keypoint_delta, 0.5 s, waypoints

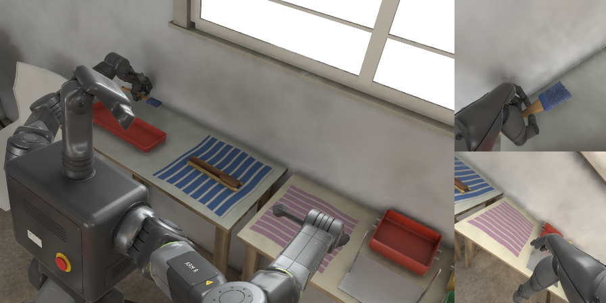R 276 817 612, 0 100 0, 58 0 82, 96, tips 15 -12 123, 21 106 124, 4 106 125, -13 107 122, -28 104 102. L -285 933 1430, -1 100 0, -54 0 -84, 8, tips 18 -31 107, 18 -62 107, 7 -45 63, -10 -43 56, -22 -42 51. Base. Camera 1757, 4 64 77, 100 -7 0

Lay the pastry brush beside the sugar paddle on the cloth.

R500500500 L612482347506500505499500491t500497498i501505498m500500500r500500500l500500500 B500500500
